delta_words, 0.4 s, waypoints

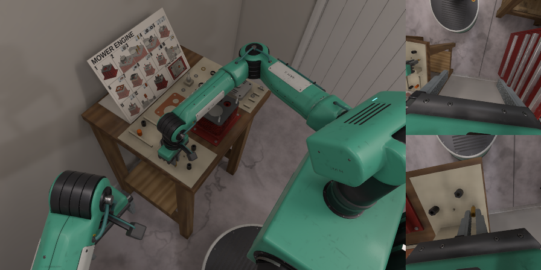R -64 917 496, 0 100 0, -57 0 -82, 11. L -174 642 169, 0 100 0, -58 0 -82, 110. Base. Camera 971, 4 83 55, 100 -4 0

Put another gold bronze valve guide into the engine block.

R right 87 up 78 away 103 tipaway 0 close 11 L right 0 tipaway 0 B500500500
